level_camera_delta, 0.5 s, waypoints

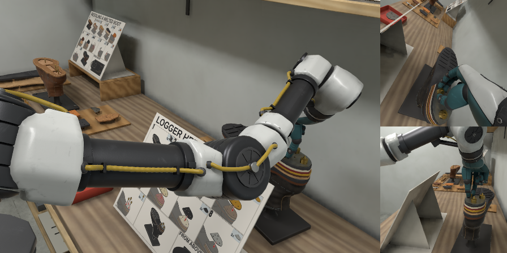R 253 421 744, 0 100 -1, -39 1 92, 12, tips 15 32 124, 24 59 125, 6 58 125, -10 40 64, -21 39 57. Base. Camera 658, 2 44 90, 100 -4 0

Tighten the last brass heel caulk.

R500500499500568499488t503515496i499493498m499491496r500500496l500501496 B500500500
